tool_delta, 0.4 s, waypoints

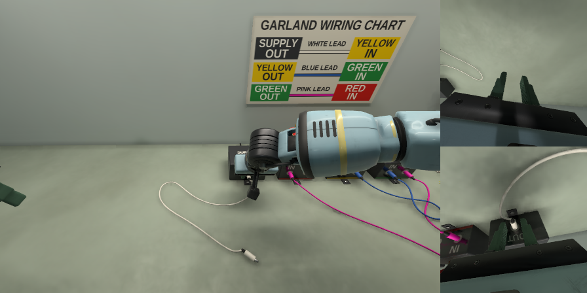R 95 407 416, -1 87 50, -100 -1 -1, 30. L -379 252 204, 4 96 26, -99 0 17, 30. Base. Camera 1274, 0 58 82, 100 0 0

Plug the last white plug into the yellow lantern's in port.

R507502447510500517500 L500500500 B500500500
